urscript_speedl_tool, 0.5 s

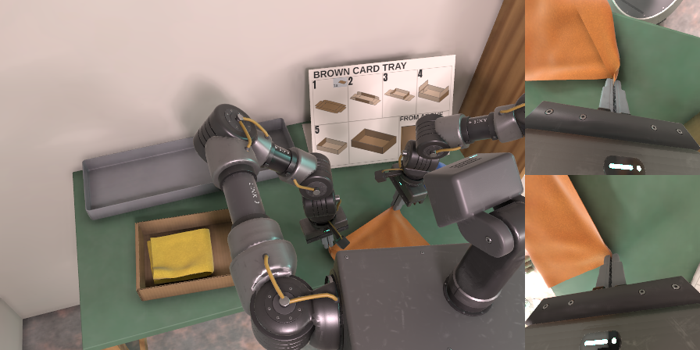R 347 1171 792, -11 99 -2, -33 -2 94, 2. L 147 1172 675, 17 98 4, -94 18 -28, 2. Base. Camera 1203, -2 79 61, 100 2 0

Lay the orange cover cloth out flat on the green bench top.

speedl(in_tool([-0.014, 0.085, 0.013, -0.03, -0.01, 0.07]), a=5) # right
rq_move(254) # right
speedl(in_tool([-0.139, 0.003, 0.003, 0.02, -0.08, -0.26]), a=5) # left
rq_move(243) # left
set_base([0.000, 0.000, 0.000])
